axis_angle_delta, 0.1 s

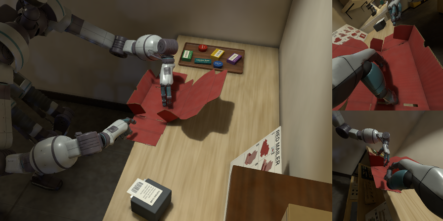R 691 -294 838, 22 41 -88, 42 78 47, 0, tips 44 96 117, 40 136 149, 8 50 80. L 787 60 821, 2 -2 -100, -29 96 -3, 116, tips 22 10 152, 30 -126 155, 6 -128 155. Base. Camera 1090 -1298 1979, -16 72 -67, 97 23 2

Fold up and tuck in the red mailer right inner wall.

right position: 0.2 0.0 -0.2; rotation: 0.18 0.98 -0.03 0.2; thumb: 0.0 0.0 0.0; index: 0.1 0.1 0.0; middle: 0.0 0.0 0.1
left position: 0.0 -0.1 -1.3; rotation: 0.65 0.76 0.00 1.8; gripper: 10.7; thumb: 0.2 -0.5 0.1; index: 0.0 0.0 0.0; middle: 0.0 0.4 0.2
base: 0.0 0.0 0.0
